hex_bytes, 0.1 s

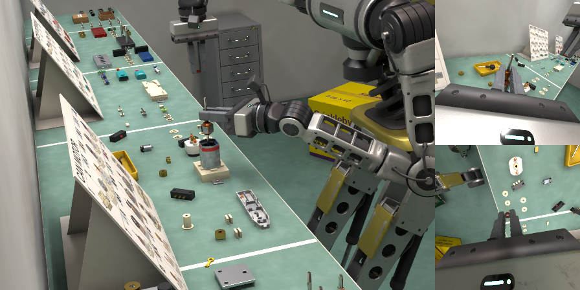R -84 451 1660, 0 100 0, -96 0 -28, 11. L -62 496 1434, -90 3 44, 44 0 90, 11. Base. Camera 642, -3 37 93, 100 8 0

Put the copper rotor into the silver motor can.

800800800800800800FEE7CD7FF803800800800FFF800800800
